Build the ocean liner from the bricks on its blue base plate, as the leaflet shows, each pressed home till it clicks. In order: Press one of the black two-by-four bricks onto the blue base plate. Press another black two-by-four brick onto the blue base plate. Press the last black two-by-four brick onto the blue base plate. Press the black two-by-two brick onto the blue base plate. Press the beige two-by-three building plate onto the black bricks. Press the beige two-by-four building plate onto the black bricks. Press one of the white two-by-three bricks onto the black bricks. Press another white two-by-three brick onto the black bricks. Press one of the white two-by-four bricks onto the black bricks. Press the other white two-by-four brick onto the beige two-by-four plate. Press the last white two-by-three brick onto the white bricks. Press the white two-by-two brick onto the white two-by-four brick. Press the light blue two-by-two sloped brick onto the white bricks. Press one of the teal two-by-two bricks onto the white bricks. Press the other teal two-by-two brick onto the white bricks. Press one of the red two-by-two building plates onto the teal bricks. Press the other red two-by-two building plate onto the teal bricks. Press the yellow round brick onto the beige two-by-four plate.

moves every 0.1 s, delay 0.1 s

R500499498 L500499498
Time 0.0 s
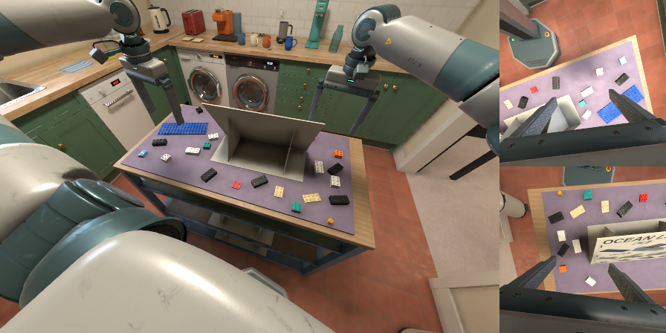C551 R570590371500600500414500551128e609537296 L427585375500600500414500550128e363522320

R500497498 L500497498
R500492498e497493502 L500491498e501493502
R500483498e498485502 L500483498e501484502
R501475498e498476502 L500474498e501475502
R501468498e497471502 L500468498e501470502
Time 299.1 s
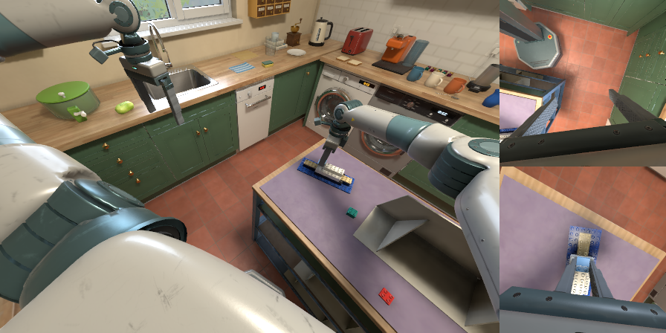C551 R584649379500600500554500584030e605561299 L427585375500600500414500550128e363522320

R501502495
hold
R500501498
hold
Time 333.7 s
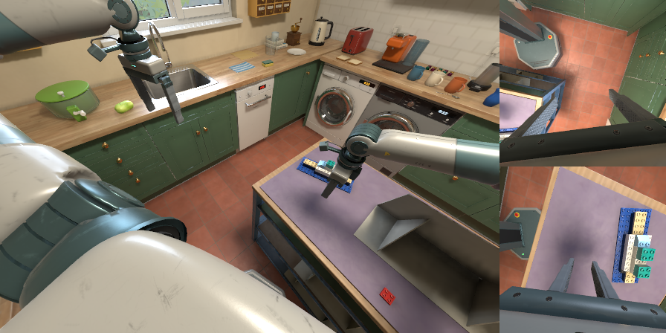C551 R575643333500600501564499577043e634552276 L427584375500600500414500550128e363522320

R503510437499508500500
R512511437499508500500
R518511438499508500500e527507459
R520511438499508501500
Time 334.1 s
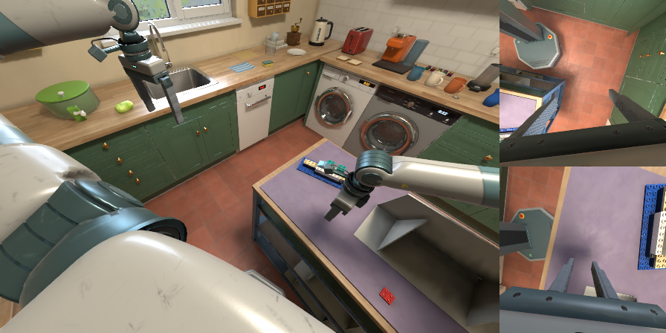C551 R575647312500600501570499571043e642555266 L427584375500600500414500550128e363522320

R523510439499508500500
R526508440499507500500e526505446
R531507442500506500500
R533505445500505500500
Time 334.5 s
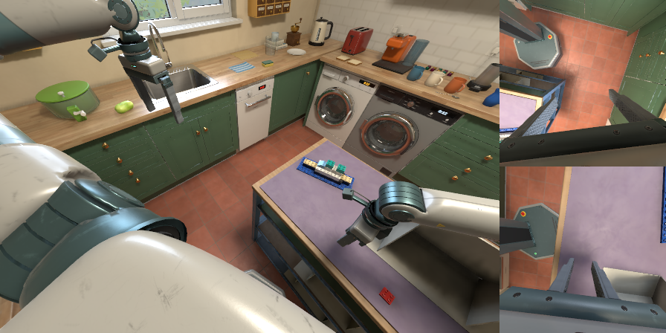C551 R582650292500600500577500564043e652558249 L427584376500600500414500550128e363522320

R537505446500505500500e520498430
R538504447499504500500
R537505446499503500500
R534506448
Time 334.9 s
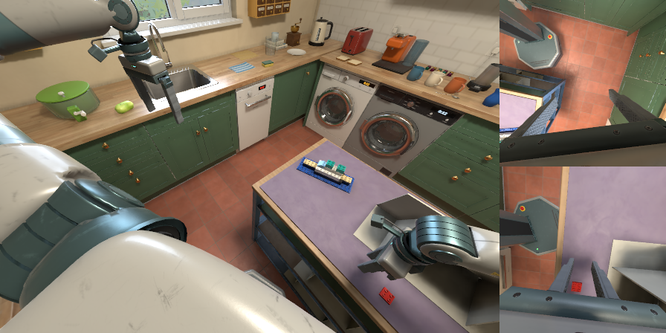C551 R594652274500600501580500560043e659558226 L427584376500600500414500550128e362522320

R527506455
R519504466
R511502480
R505501491
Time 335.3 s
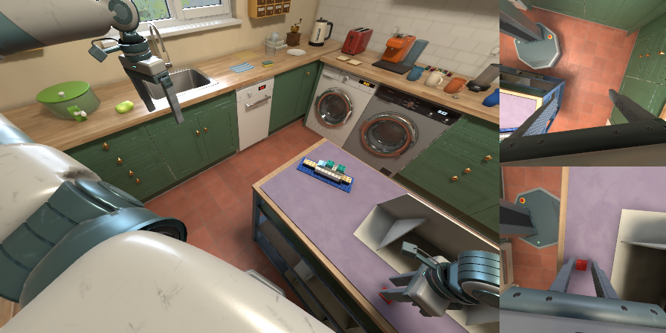C551 R604654259499600500581500559043e661558202 L427584376500600500414500550128e362522321

hold
hold
hold
hold
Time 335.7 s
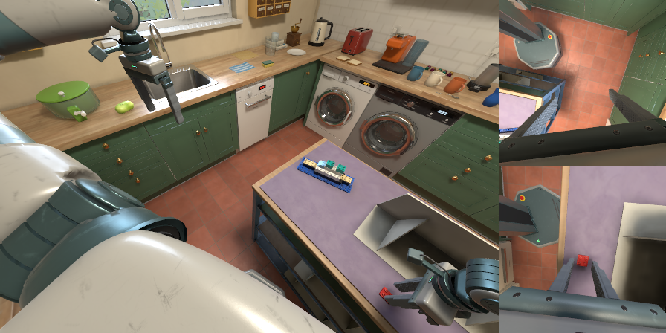C551 R606655257500600500581500559043e661558199 L427584376500600500414500550128e363522320

R500504497500500500503e500499503
R501509496
R501514497500500500495
R501517498
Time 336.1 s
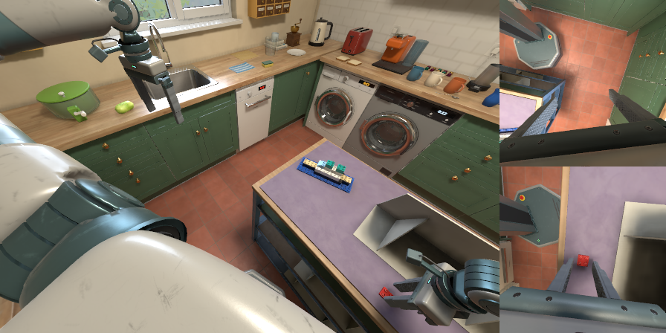C551 R606656256500600500581500559046e661558199 L427584376500600500414500550128e363522321

R500516499
R500513498
R500508498
R501504498
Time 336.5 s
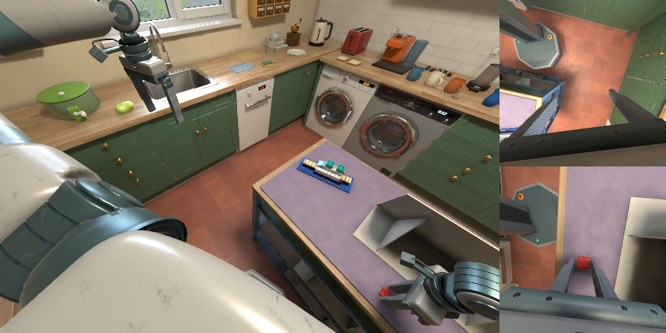C551 R606661256500600500581501559041e661561200 L427584376500600500414500550128e363522320

R500502499
hold
hold
hold
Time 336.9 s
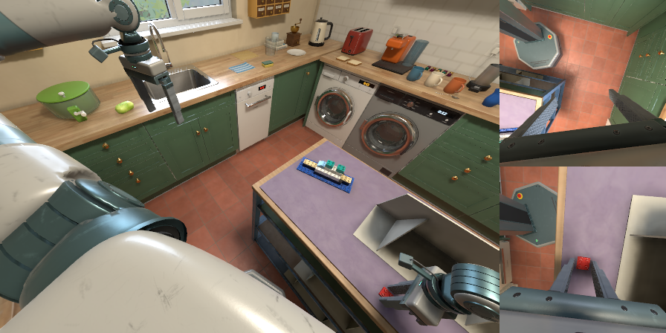C551 R606663256500600500581500559041e661561200 L427584376500600500414500550128e363522321

R500501499
R500503499
R500504499
R500503500
hold
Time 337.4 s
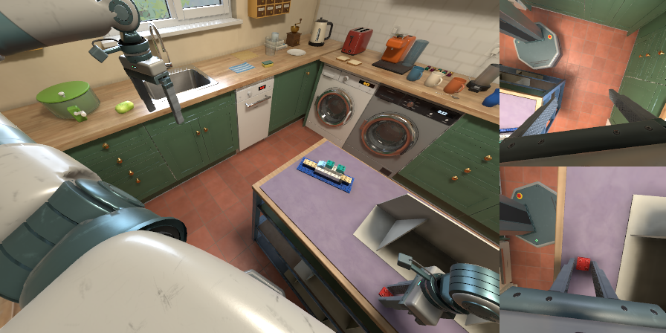C551 R606664256500600500581500559041e661562201 L427584376500600500414500550128e363522321

hold
R499500499
hold
hold
hold
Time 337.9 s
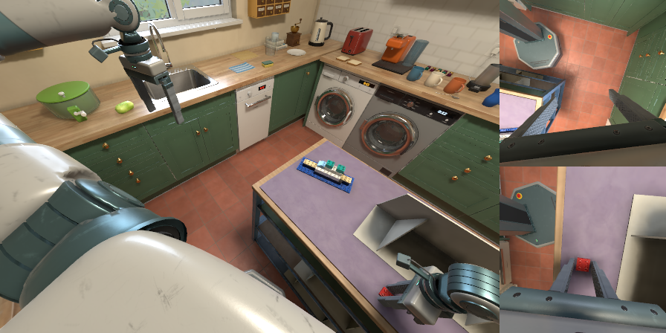C551 R606664256500600500581500559041e661562201 L427584376500600500414500550128e363522321

hold
R500499499500500500460
hold
hold
hold
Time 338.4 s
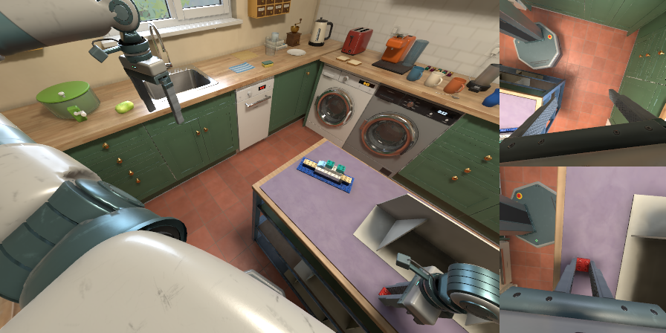C551 R606664256500600500581500559031e661562201 L427584376500600500414500550128e363522321

hold
R500500499
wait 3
R500488499
R499477502
R490472515501499500500e501487520
R480476531500498500500
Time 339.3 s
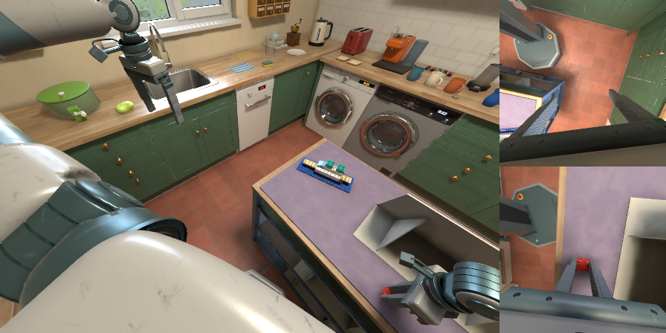C551 R606660257500600500581500559031e661561200 L427584376500600500414500550128e362522320

R471482545500497500500
R466485552500497500500
R464487552500496500500
R462488551500495500500e484497576
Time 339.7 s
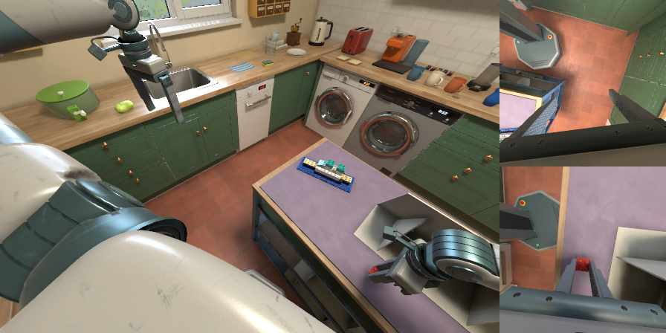C551 R596653271500600500579500561031e660558219 L427583376500600500414500550128e363521320

R462489549501494500500
R464490549501494500500
R470490551501494501500e477494558
R477487554501494501500
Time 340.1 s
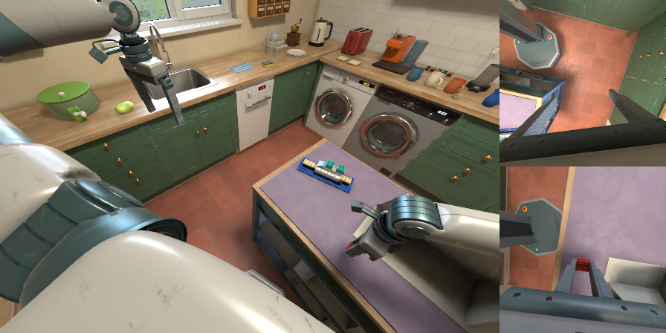C551 R584651288500600500575500566031e654558244 L427585376500600500414500550128e363522320

R483484557501494501500
R487482558501493500500
R489481558501493500500
R491481557501493500500
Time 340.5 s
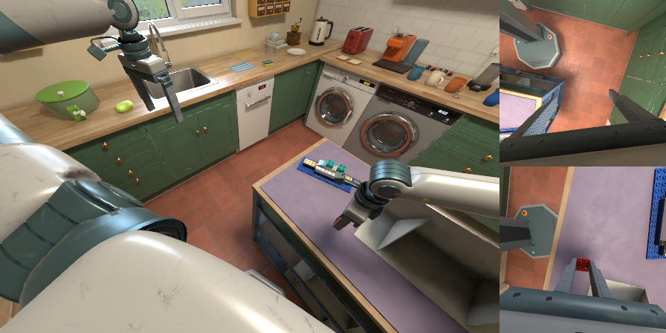C551 R578644308500600500569501572031e646553260 L427583376500600500414500550128e363521320

R499482556500493500500e478487531
R509483556501493500500
R520485556501494500500
R527487555501494500500
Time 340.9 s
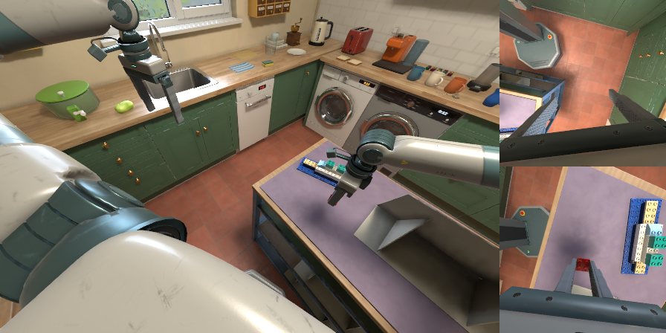C551 R578639328499600499563501577031e639550271 L427584375500600500414500550128e363522320

R531488554501494500500
R533489554501494500500
R532489553501495500500
R532490553501495499500
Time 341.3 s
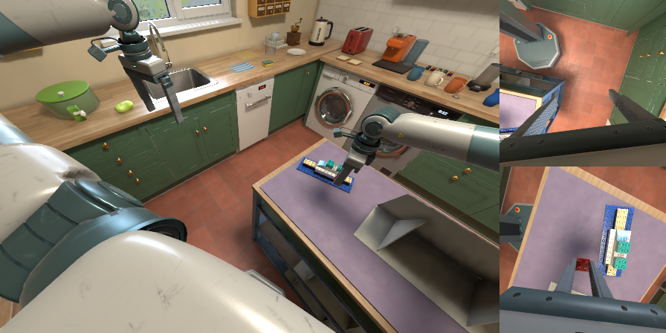C551 R588635347499600499558501582031e634549276 L427584375500600500414500550128e363522320

R535497552
R535506548501498499500
R528515533
R516519518
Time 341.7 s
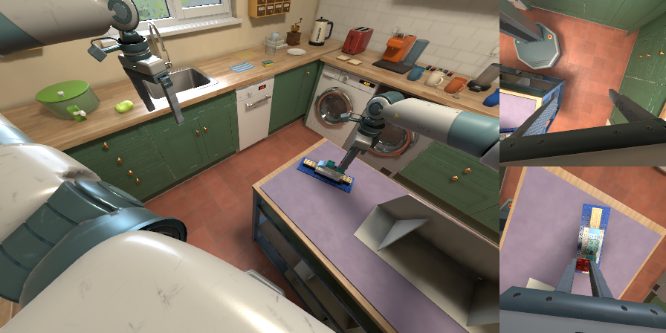C551 R599635365499600499554502584031e627551284 L427584375500600500414500550128e363522320

R507515505
hold
hold
hold
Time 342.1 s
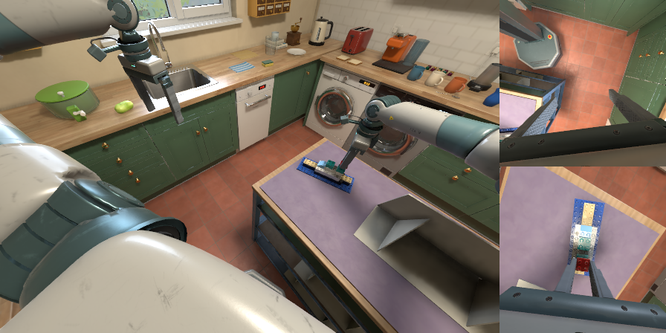C551 R602639368499600500554501584031e624555287 L427584375500600500414500550128e363522319

hold
R500500499
hold
hold
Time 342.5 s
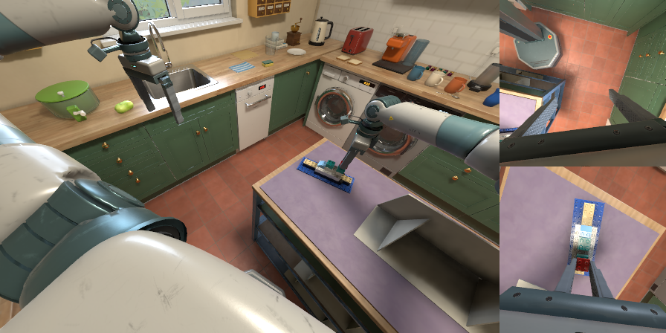C551 R602640368499600500554501584031e624555287 L427584375500600500414500550128e363522320

R499500497
R498502496
R498504496
R498505497
R499505498
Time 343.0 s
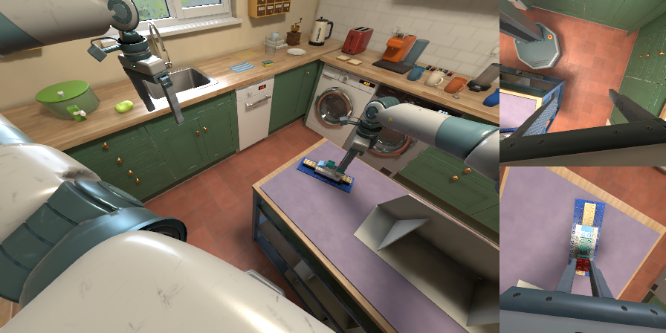C551 R601640367500600500554500584031e624555286 L427584375500600500414500550128e363522320

hold
R500502499
Re496498503
hold
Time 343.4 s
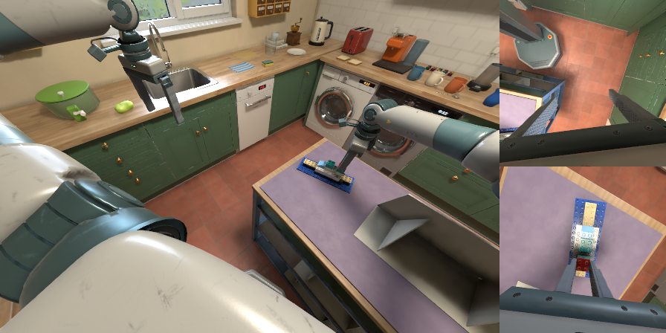C551 R601642367499600500554501584031e624556286 L427584375500600500414500550128e363522320

R500499498
hold
hold
R501500498
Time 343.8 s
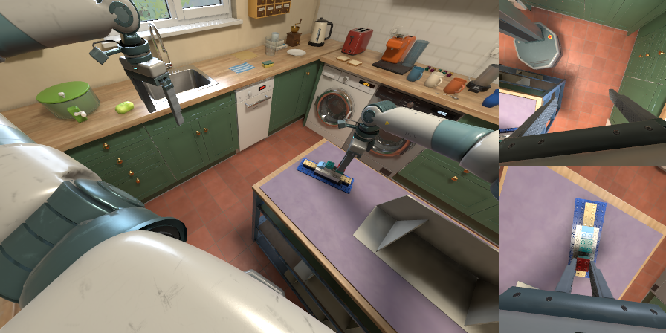C551 R601643367499600500554501584031e623557287 L427585375500600500414500550128e363523320

R501501498
R501502498
hold
R501503498
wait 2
R501501498
R501500499
R501498499
R501497499
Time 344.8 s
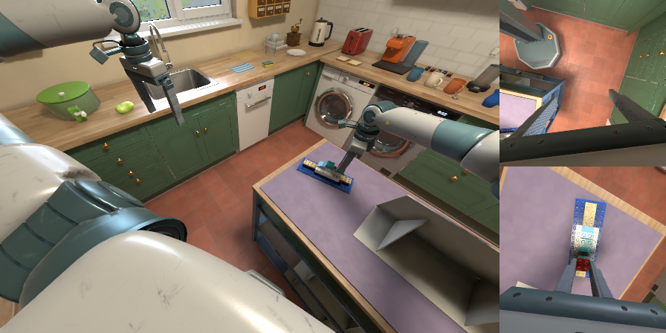C551 R601643367499600500554500584031e624557287 L427585375500600500414500550128e363522320

hold
hold
hold
hold
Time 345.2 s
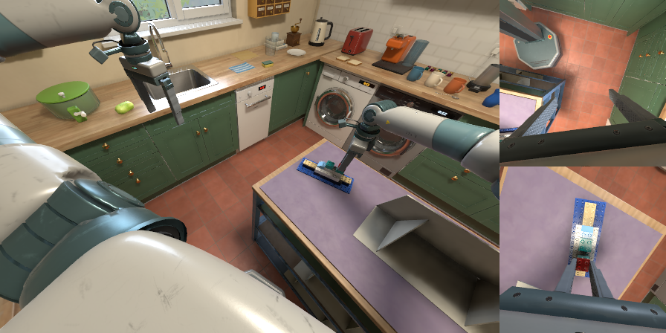C551 R601643367499600500554501584031e623556287 L427585375500600500414500550128e362522320

hold
R501500498
R501501498
R501502498
R501502498
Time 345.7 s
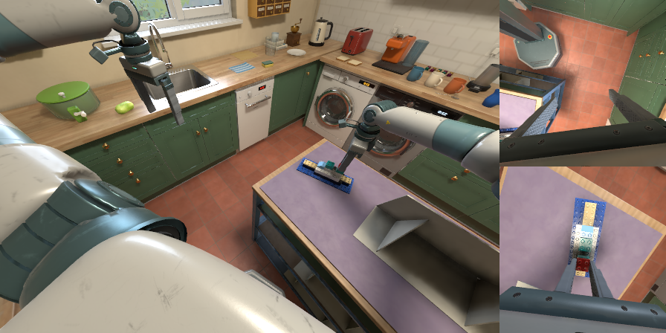C551 R601643367499600500554501584031e623556287 L427585375500600500414500550128e362522320

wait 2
R500503498
R500505498
R500508499
R500510499
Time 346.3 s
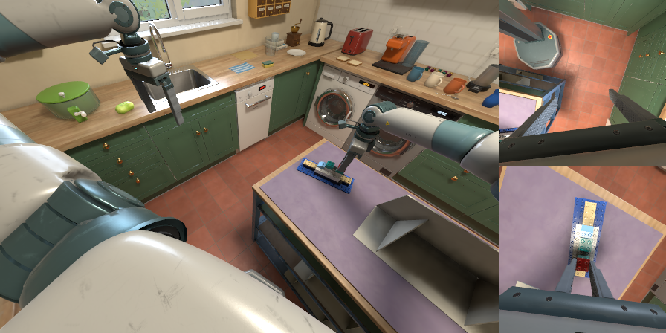C551 R601644367500600500554500584031e624557287 L427585375500600500414500550128e363523320

R501512499
R501512499
hold
hold
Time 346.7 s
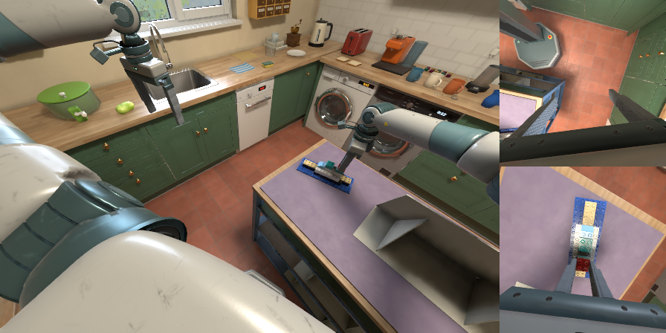C551 R602645368500600500554500584031e623558288 L427585376500600500414500550128e363523321

hold
R501509498
R501505497
R501502497
R500499497
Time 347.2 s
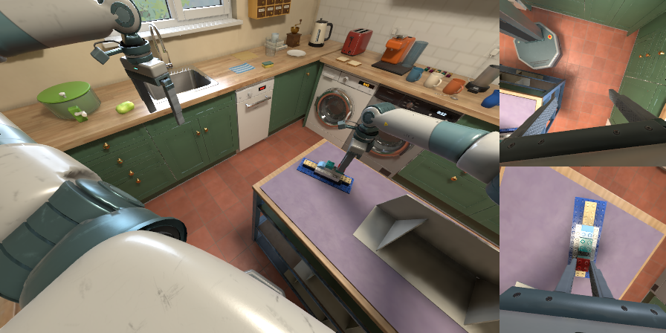C551 R602644368500600500554500584031e623558288 L427585376500600500414500550128e363522321

R500498497
R500497497
hold
hold
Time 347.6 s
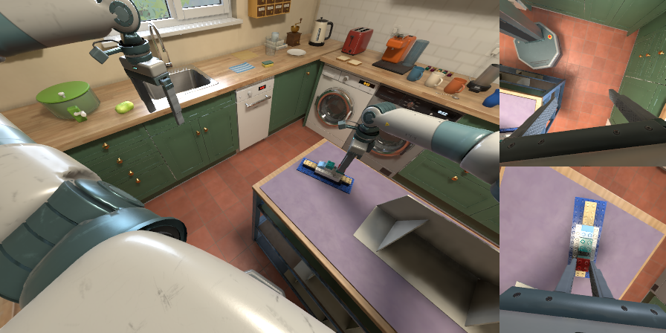C551 R601644367500600500554500584031e624557286 L427585375500600500414500550128e363522320

R499497499
hold
hold
hold
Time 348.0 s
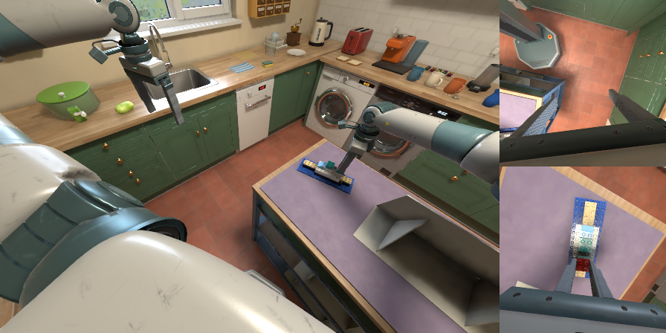C551 R601644367500600499554501584031e624557286 L427585375500600500414500550128e362522320

hold
R501500498
hold
hold
hold
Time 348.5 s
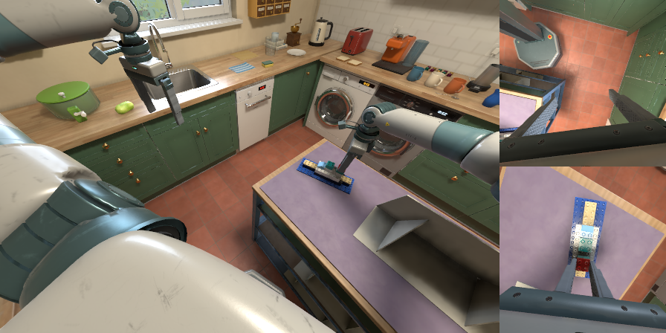C551 R601644367499600500554500584031e624557286 L427585375500600500414500550128e362522320

R500499499500500500515
R500499499500500500512
hold
R500499498
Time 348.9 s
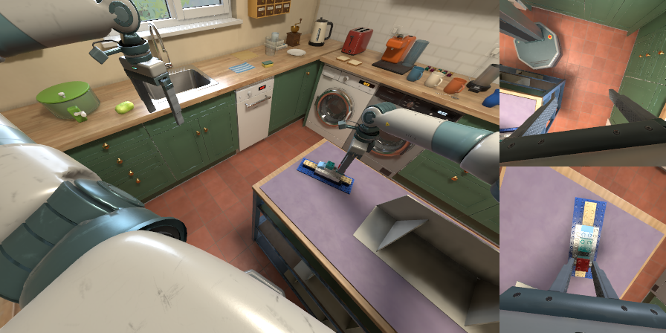C551 R601644367499600500554501584043e624557286 L427585375500600500414500550128e362523320

hold
R500496498
R500492498
R500485498
R500480498
R500483498
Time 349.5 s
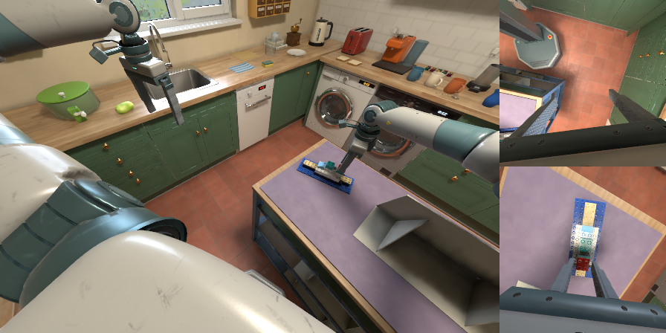C551 R601642367499600500554500584043e624556286 L427585375500600500414500550128e362523320

hold
hold
R500499499
hold
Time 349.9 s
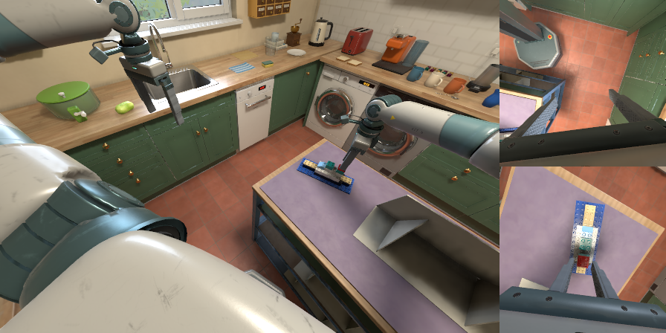C551 R601638367499600500554501584043e624554286 L427585375500600500414500550128e363523320

R502499498
R511500495
R524500491
R539502486
R550503482
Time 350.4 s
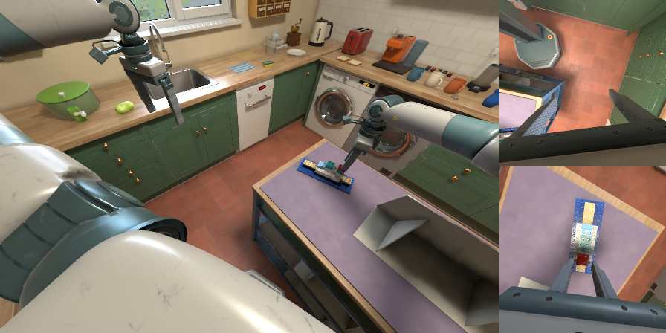C551 R604638366499600500554501584043e626554285 L427585375500600500414500550128e363522320

R554506477
R554508474
R550510469
R547510465
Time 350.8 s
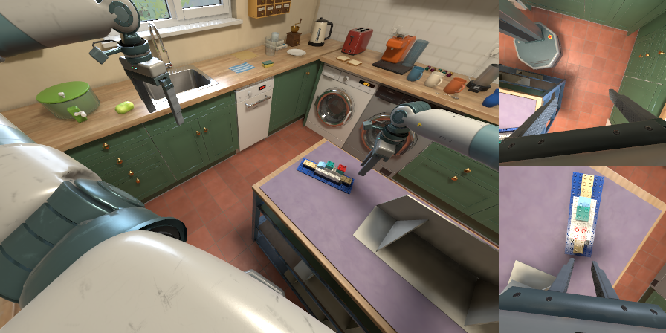C551 R621640359499600500554501584043e634555276 L427585375500600500414500550128e362523320

R546510463500501499500
R547509463
R548510464
R548510464500500500500
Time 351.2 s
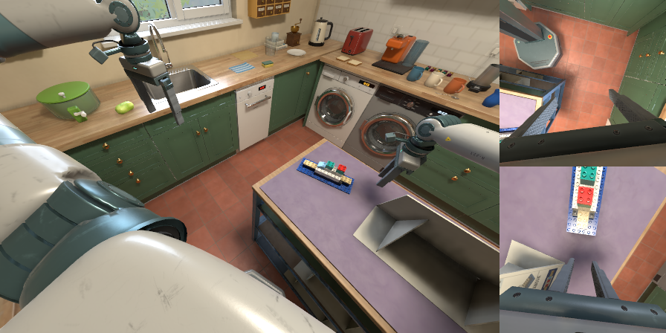C551 R637644348500600500555500584043e643557265 L427585375500600500414500550128e362523320

R547510462e517503470
R547508460
R548507458
R548507458
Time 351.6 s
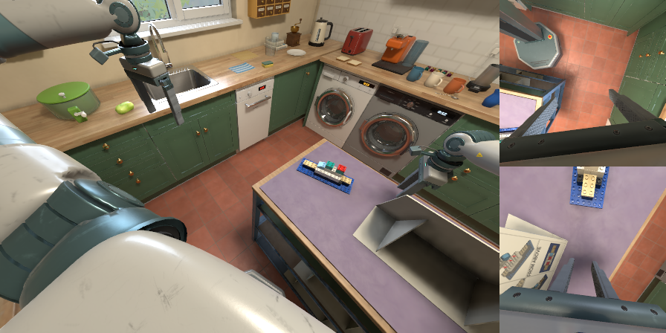C551 R653648336500600500555500584043e649558253 L427585375500600500414500550128e362523320

R549506459500501500500
R548505459
R547504459
R546504458
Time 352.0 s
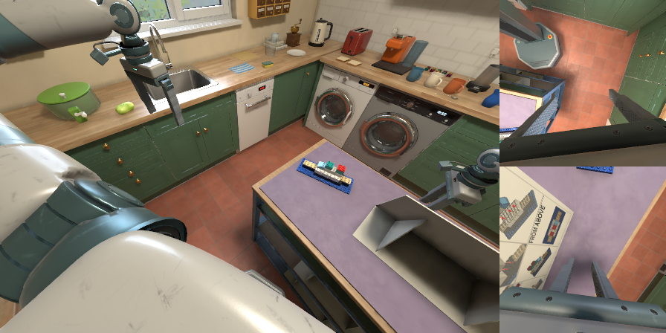C551 R670650322499600500556500583043e654560242 L427585376500600500414500550128e362523320

R545505459
R546506459
R545508461
R545510462
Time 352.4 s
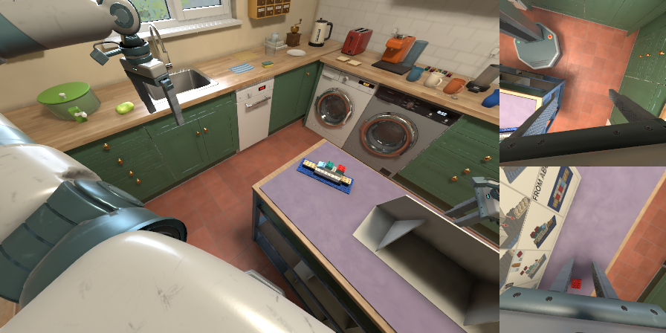C551 R686652309499600500556500583043e657561232 L427585376500600500414500550128e362523320

R538510467
R529508475
R516504485
hold
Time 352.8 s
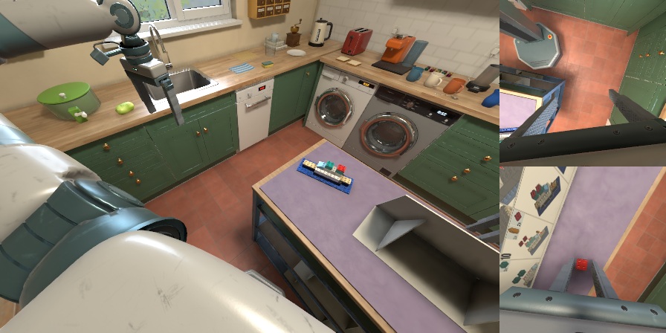C551 R699656298499600500556501583043e658563227 L427585376500600500414500550128e362523320

hold
hold
hold
hold
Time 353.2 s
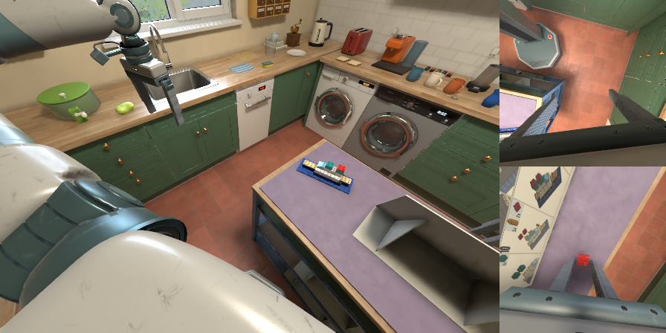C551 R701656296500600500556500583043e658564227 L427585376500600500414500550128e362523320

hold
R499499500
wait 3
R501503498500500500503
R501508498
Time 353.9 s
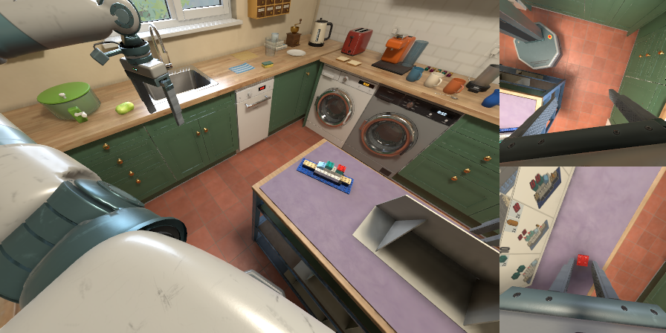C551 R701656296500600500556500583043e658564227 L427585376500600500414500550128e362523320

R501514498500501500497
R499516499
R499515499
R498513499
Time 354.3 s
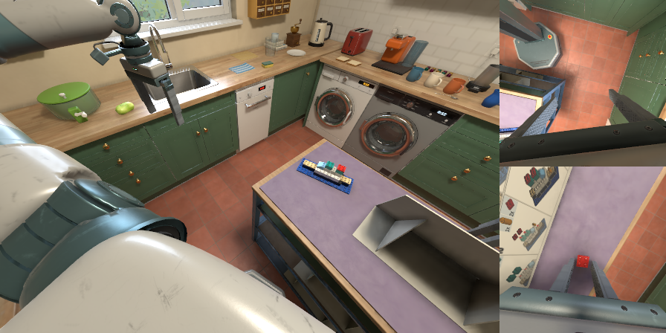C551 R701660296500600500556501583041e657566228 L427585376500600500414500550128e362523320

R499508499
R500504499
R500501499
hold
